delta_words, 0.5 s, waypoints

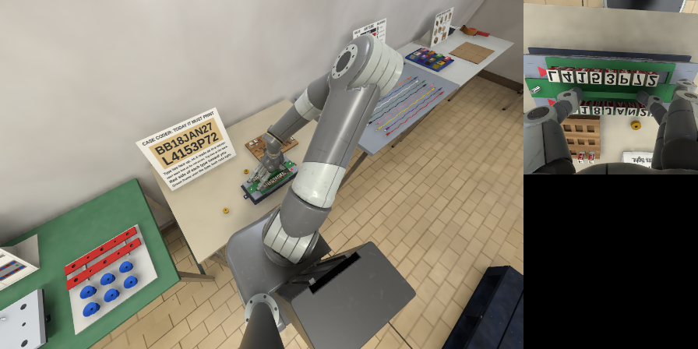R 53 801 501, 0 100 0, -80 0 -60, 94, tips 0 -61 176, 30 113 167, 0 56 178, -30 124 157. Base. Camera 872, 0 85 53, 100 0 0

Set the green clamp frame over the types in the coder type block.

R left 1 up 5 tipaway 0 open 8t500495500i500501500m500505500r500501500 B500500500
